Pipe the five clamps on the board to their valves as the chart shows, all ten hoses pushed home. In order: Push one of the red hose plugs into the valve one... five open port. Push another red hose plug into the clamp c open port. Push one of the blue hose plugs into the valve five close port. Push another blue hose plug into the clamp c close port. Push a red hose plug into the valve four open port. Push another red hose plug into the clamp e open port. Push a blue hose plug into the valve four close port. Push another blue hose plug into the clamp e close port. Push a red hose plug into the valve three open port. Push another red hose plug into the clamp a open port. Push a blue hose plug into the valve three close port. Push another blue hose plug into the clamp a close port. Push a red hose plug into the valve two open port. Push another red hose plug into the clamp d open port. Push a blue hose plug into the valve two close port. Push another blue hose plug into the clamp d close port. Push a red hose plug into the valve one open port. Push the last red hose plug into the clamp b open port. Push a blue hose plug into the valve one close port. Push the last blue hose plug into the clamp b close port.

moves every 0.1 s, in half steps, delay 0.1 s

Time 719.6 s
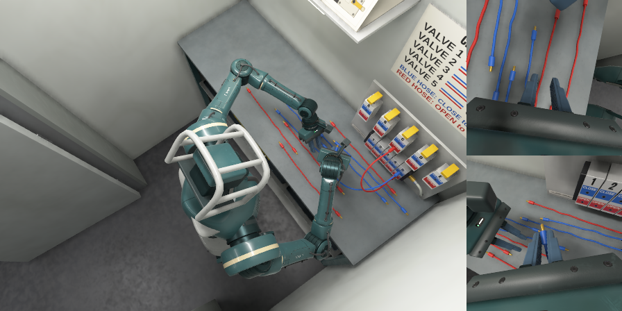C569 R572800364532576557589498454012e543806276 L555828371524586455419491441023e480767437

R588424472497538505500 L559526400498502487500e575524449
R597426475494538506500 L559528400499502490500e579520439
R599432476494538506500 L557530404500502491500e573522433
R594444477495534504500 L552528412500502493500e564522433
R587460481495530504500 L545524425499500495500
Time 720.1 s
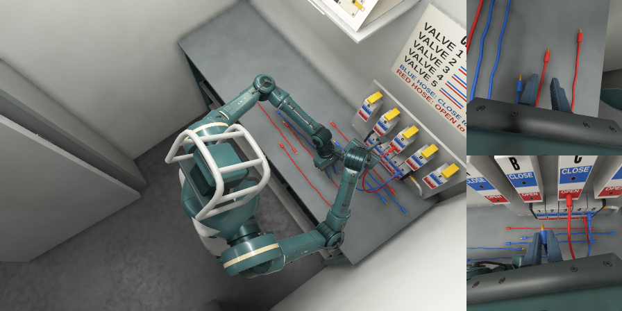C569 R598781357545580540567500426012e553788284 L571836345530583453417498444023e501773420

R573480489495522504500 L535518446500500496500
R558494496498514503500 L523512467
R536502502499506502500 L511506485
R516504504
R505502503
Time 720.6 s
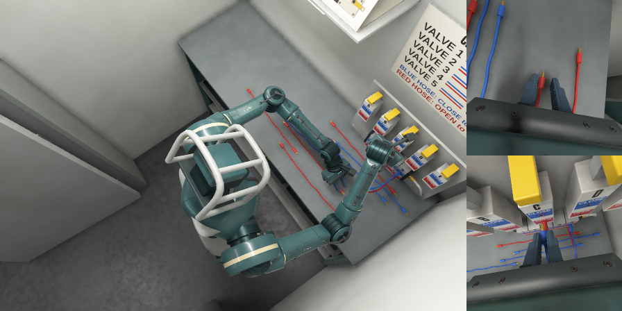C569 R611779356546582533558500419012e555779287 L577838336532582453417500444023e506776412

hold
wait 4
L499500502
hold
hold
hold
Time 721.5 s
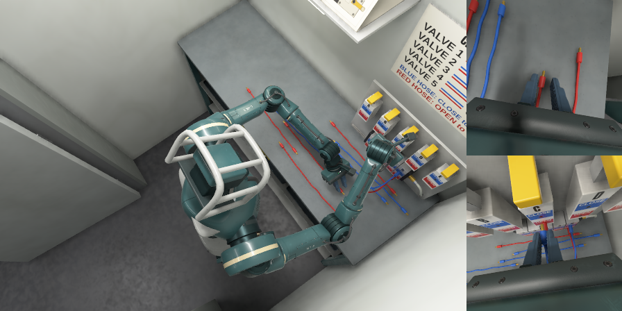C569 R611779357546582533558500419012e555780287 L576838336532582453417500444023e506776412

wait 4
R507500504500504500500 L500514500498498499500
R511500509 L502530501
R513500510 L501532503499498497500
R512500507 L500526500
R510498506 L500522500
